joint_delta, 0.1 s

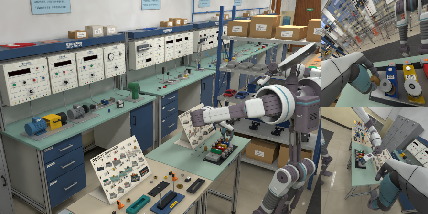R joints 108 74 -97 97 125 -72 -62, 597 -401 384, 0 0 -100, 17 99 0, 22, tips 24 29 133, 25 88 135, 9 54 92. L joints 76 32 -91 89 108 -65 -79, 558 3 63, 0 0 -100, 59 81 0, 1, tips 12 -42 153, 34 -73 155, 9 -55 88. Torso joints 559. Base. Camera -1104 1653 1169, 81 -49 -34, -52 -86 0

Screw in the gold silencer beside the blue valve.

R500500500499500500499501t500500500i500500500m500499500 L500499500499500500499499t504483497i499516495m500500499 B500500500
